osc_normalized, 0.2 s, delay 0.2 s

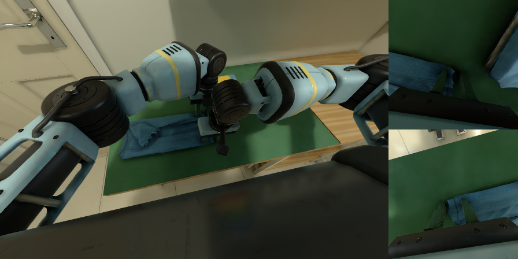R 411 -117 15, 10 6 -99, 0 100 6, 38. L 529 -113 15, -10 7 -99, 0 -100 -7, 30. Base. Camera 211 -14 431, 51 -11 -85, -20 -98 0

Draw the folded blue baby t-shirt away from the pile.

[0.000, 0.000, 0.000, -0.006, 0.001, 0.000, 0.55, 0.000, 0.000, 0.000, 0.000, 0.000, 0.000, 0.58, 0.000, 0.000, 0.000]
